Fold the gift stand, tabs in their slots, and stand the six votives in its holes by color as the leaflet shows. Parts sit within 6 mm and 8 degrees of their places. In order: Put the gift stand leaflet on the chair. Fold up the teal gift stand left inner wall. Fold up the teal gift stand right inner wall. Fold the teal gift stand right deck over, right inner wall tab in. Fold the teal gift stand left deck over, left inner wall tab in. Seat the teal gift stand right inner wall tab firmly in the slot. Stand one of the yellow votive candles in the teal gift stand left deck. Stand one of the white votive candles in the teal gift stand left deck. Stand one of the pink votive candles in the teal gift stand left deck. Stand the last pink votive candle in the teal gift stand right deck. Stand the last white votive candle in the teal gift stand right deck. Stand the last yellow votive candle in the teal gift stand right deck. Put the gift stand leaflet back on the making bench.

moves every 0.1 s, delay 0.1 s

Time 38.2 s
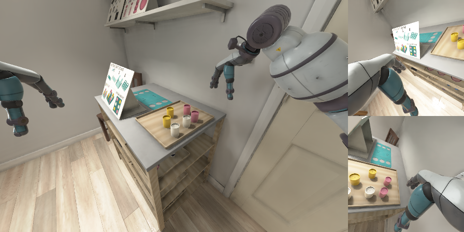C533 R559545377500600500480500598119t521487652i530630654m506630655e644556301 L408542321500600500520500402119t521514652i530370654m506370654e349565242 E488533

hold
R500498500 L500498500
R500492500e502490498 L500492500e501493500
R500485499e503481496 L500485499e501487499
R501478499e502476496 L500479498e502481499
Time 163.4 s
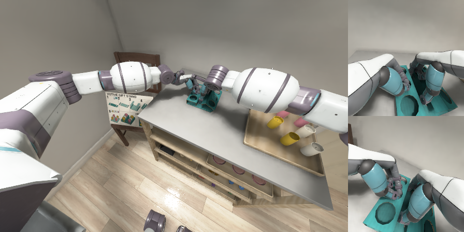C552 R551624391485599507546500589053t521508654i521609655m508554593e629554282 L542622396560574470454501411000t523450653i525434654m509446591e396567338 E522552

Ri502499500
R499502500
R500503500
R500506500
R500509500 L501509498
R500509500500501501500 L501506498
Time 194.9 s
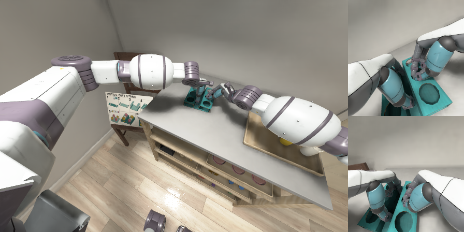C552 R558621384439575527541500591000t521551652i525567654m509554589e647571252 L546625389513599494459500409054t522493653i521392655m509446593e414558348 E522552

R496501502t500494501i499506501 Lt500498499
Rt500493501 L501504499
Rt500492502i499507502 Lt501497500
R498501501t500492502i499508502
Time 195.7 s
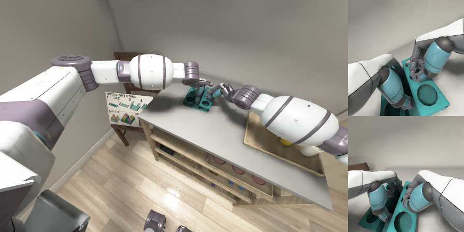C552 R557621385439575527541500591000t522550652i525567654m509555593e646571252 L546625389513599494459500409053t520492653i521391654m509446593e414559348 E522552

R498504501t500488503i498512503 Lt503498500
R498506502500499500500i498512503
R498507502t499487503i498513503
R497506502i498514503 Lt504498501
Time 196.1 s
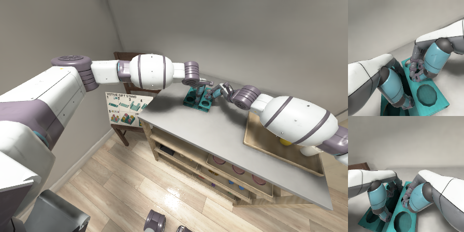C552 R557621385439575526540500592000t522549652i525567654m509555593e646571253 L546625389513599494459500409053t520492653i521392654m509446593e415559348 E522552

Rt499486503 Li502502501
R496507502t498486503i497515504
Rt498485503i498516504 L502502501e501497501
Ri498517503 L502500501
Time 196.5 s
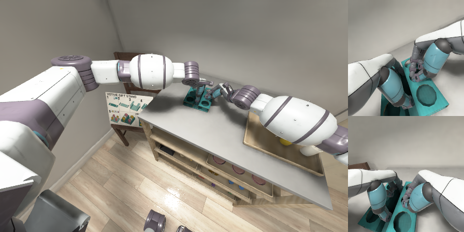C552 R556621385439574526540500592000t523548653i525567655m509555593e646571253 L546625389513599494459499409053t521492654i521392655m509446593e415558349 E522552

R497507501t497484503i497518503 L502499500
L503499500500500500500
Ri497519504 L504500500
Rt496483503i497520504 L504500499t504499500i501501500
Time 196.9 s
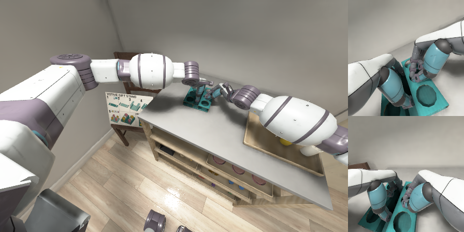C552 R556621385439574526540500592000t523548653i525567654m509555593e646571253 L546625389512599494460499408053t521492654i522392655m509446593e415557349 E522552

Rt496482503 L505500499
Ri497521504 L505500499500500499500
R497508501t496481504i497522504
Ri497522504 L504500499t505498500i502500500
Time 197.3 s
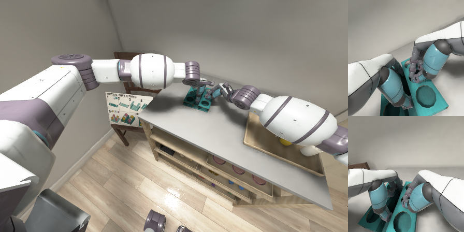C552 R556621385439575526540500592000t523549652i525567654m509555593e646571253 L547625389513599494460500408053t520492653i521393655m509446593e415558349 E522552

Rt495480504i497523504
Rt495479503i497523504
Rt495478503i497524504 Lt505499500i502500500
hold
Rt494477502i496525503 Lt506499500i502499500
R497508501t494476502 L502500500
R497509501i496526504 L501500500
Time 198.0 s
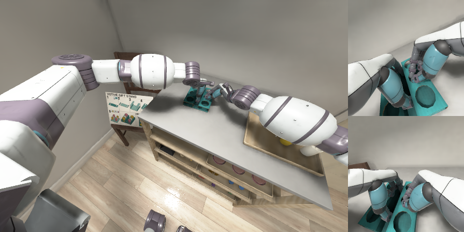C552 R556622385439574526540500592000t523549652i525568654m509555593e646571253 L547625389512599494460500408053t521492653i521393654m509446593e415558349 E522552

R497510501t493475503i496527504 L500500501i502499500
R498511501t493474504 L499499501
Ri496528504 L500498501
Rt492473504i496529504 L501498501
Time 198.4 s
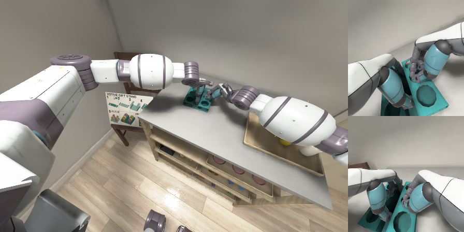C552 R556622385439574526540500592000t523549652i525567654m509555593e646572253 L546625389513599494460500408053t523492653i523392654m509446593e414558348 E522552

L501498501t503500500
Rt491472504i496530504 L501499501t502500500i499500500
Rt491471504i496531504
hold
R499510500t490470503i495532504 Lt501500500
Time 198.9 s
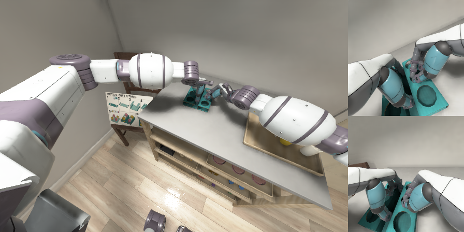C552 R556622385438574526539501592000t523549653i525568654m509555593e646571253 L546624389513599494460500409053t523492653i522392654m509446593e414557348 E522552

R498507501t490469503
R498505502i496532504 L500501502
R500505504t490468503i496533504 L501500505t501501500
R501505506t490467502 L503500507i499500500
R503505509t489466502i495534503 L504501508t500500501
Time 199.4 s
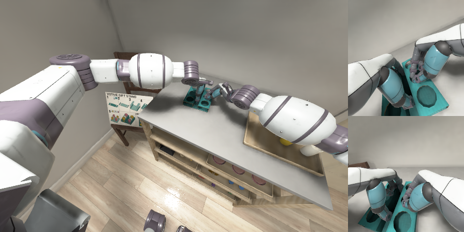C552 R556622385438575526540501592000t523549653i525568654m509555593e646571254 L546624390513599494460500409053t523492653i522392654m509446593e414557348 E522552

R505505511i495535503 L505501509
R506505512t489466503 L505501511
R506505512i495537504e497498506 L505501512t501499500
R505505510t488465503 L504501509
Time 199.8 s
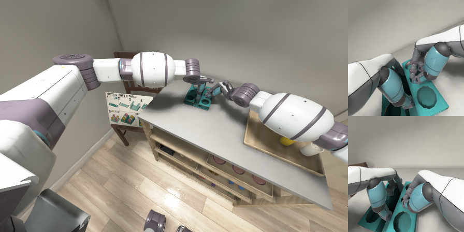C552 R558622389439575526540501592000t523548652i525567654m509555593e645570256 L548624393513599494460500409054t521493654i521392654m509446593e417558349 E522552

R504505507t493484503i497518504 L503501506
R502506503t497498501i499503502
R502506501t498502501i500500502 L500500500t501499500
R503505499t498503500i500498501
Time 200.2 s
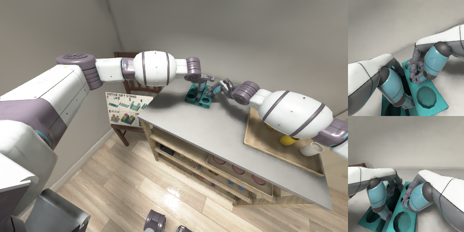C552 R559622392439575526540501592000t523548653i525567655m509555593e644569257 L549624396513599494460500409053t521492654i521392654m509446593e418558349 E522552

R504502499t500511496i502489496m500500498
R504499499t501518493i503481493m500499496
R504496498t500505499i500497499 Lt500501500
R504494498t500508498i500498499m500500498
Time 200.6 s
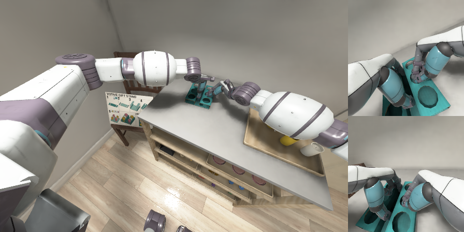C552 R560622391439575526540500592000t521548653i525562654m509554591e645569256 L549624396513599494460500409053t522492654i521392654m509446593e418557349 E522552

R503493498t500505499i500501500m500500501
R502493499t501504499i500502500m500500502
R501493499m500500503
R501496499t500504499
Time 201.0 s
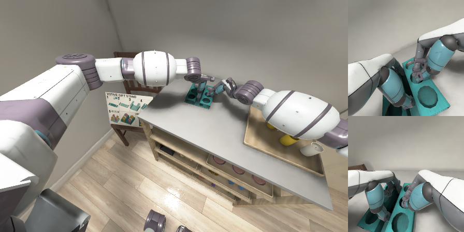C552 R561619391439575527540500592000t521548654i525563655m509554590e646567255 L549624396513599494460500408053t522492654i521392654m509446593e418558349 E522552

Rt500504499
R500500500m500500501
hold
hold
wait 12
